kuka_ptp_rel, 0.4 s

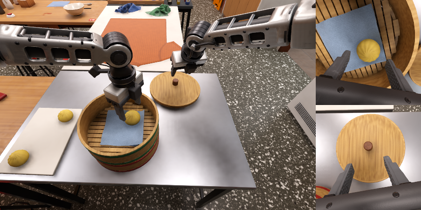R joints 98 16 -121 72 -93 46 47, 615 -75 940, 43 11 -90, 25 -97 1, 60. L joints 91 32 -103 103 88 -77 -48, 423 104 935, 0 0 -100, 87 -49 0, 70. Torso joints 454. Base. Head 2 50. Camera 117 3 1323, 64 2 -77, 3 -100 0

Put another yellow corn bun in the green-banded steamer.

L: PTP_REL {A1 3.23, A2 4.95, A3 2.19, A4 4.41, A5 3.07, A6 -3.50, A7 -3.82}
L: GRIP(74.2)
